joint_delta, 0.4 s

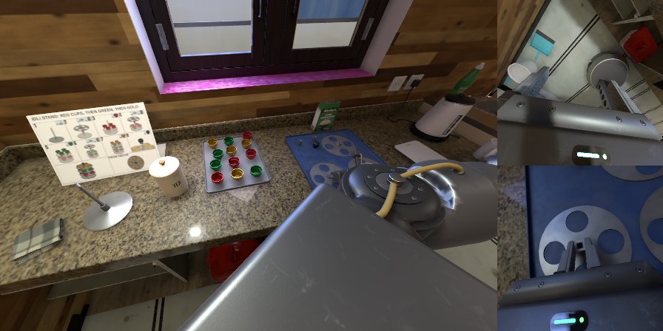R joints 81 126 -134 123 4 -26 -92, 201 -658 27, 58 -36 -73, -52 -85 0, 19. L joints -9 125 8 133 -63 23 144, 337 459 241, 0 0 -100, 0 -100 0, 110. Torso joints 730. Base. Head -43 47. Camera 108 -54 602, 50 -47 -73, -68 -73 0

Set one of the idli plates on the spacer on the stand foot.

R431523612543441500554482 L502500499499499502498500 T499 E501500
